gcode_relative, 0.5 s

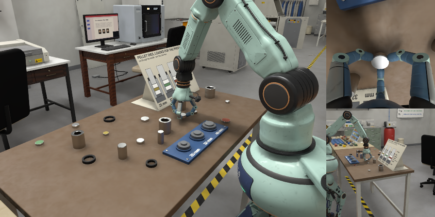R 259 -376 15, 1 0 -100, 97 25 1, 35, tips 0 -26 132, 21 12 131, -21 13 131. Base. Camera 311 693 511, 3 -92 -39, -100 -3 0

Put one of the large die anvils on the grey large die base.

G91 G1 X-59.3 Y56.4 Z33.4 A-0.1 B0.4 C-0.5 S20.1
